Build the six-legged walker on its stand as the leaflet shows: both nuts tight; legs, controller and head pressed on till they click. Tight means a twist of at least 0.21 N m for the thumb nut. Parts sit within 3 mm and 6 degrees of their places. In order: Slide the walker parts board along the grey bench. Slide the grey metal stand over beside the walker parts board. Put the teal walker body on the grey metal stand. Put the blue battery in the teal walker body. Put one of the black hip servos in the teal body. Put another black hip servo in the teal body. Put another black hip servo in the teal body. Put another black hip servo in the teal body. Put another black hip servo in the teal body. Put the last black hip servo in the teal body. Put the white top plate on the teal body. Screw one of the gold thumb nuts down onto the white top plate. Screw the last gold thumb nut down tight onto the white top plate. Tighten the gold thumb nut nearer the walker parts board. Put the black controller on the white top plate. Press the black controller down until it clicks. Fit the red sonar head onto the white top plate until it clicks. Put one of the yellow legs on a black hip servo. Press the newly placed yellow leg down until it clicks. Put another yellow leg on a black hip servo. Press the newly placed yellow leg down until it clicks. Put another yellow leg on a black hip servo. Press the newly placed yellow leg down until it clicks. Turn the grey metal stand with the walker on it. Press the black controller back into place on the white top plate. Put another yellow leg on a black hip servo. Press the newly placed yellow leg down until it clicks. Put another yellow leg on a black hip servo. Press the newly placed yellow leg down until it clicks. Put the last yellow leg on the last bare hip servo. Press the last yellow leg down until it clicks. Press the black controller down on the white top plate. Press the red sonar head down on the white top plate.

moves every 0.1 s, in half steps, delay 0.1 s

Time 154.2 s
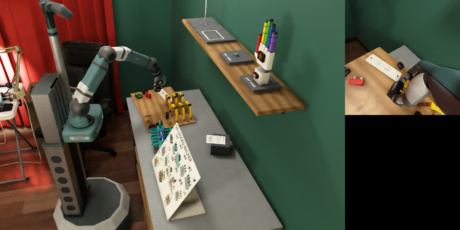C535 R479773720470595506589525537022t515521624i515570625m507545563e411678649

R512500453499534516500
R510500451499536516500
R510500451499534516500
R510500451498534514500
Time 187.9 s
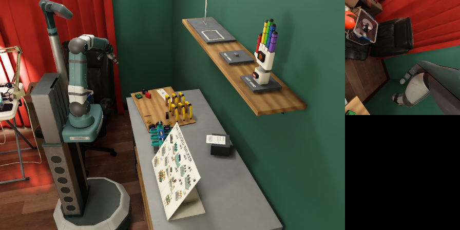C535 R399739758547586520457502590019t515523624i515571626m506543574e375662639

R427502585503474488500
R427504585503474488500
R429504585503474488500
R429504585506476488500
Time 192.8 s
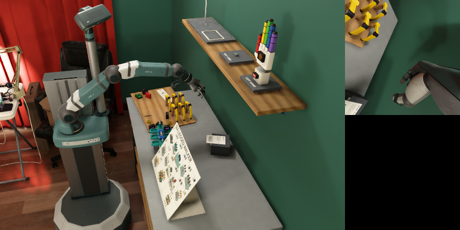C535 R551740636556571457549514586019t515523624i515571626m506543574e424691615

B500500416
B500500417
B500500420
B500500421
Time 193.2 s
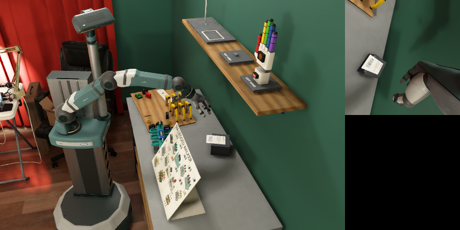C535 R551740586543571444569514571019t515523624i515571626m506543574e422691598

B500500424
B500500427
B500500429
B500500433
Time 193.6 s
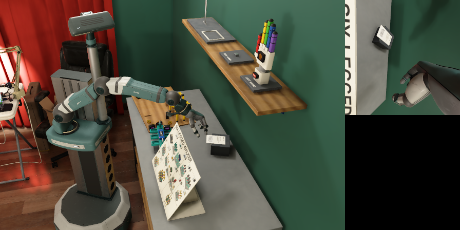C535 R540740543530571436583514554019t515523624i515571626m506543574e417691583

B500500436
B500500440
B500500443
B500500447
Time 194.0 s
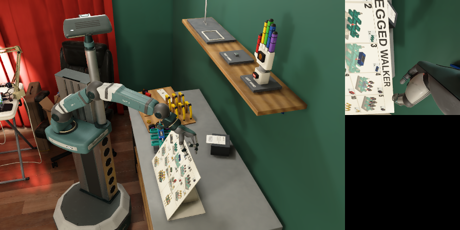C535 R524740510517571431592514538019t515523624i515571626m506543574e410691571

R499500502 B500500450
B500500455
B500500459
R500498500 B500500464
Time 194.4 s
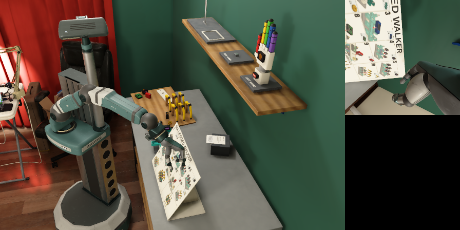C535 R507740487507571430596514524019t515523624i515571626m506543574e404691564

B500500469
B500500474
R500500502 B500500478
B500500482
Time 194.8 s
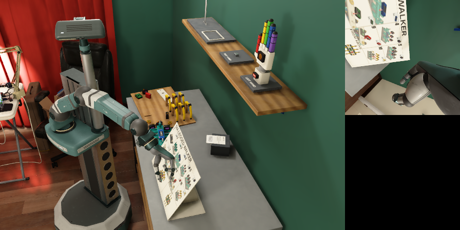C535 R495740474501571429598514515019t515523624i515571626m506543574e399691559

R502500502 B500500487
B500500493
hold
B502500503
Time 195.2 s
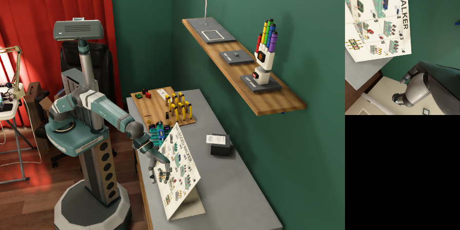C535 R491740469499571429598514512019t515523624i515571626m506543574e397691557

B505500509
B509500515
B513500521
R500498500 B517501527
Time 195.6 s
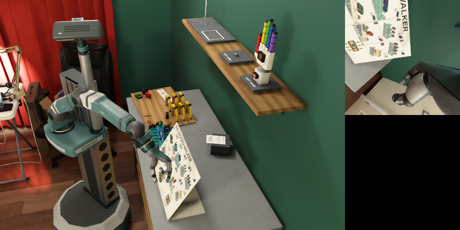C535 R493740472501571429598514515019t515523624i515571626m506543574e396691557

B520501532
R502500502 B523501536
B527501541
B530501547
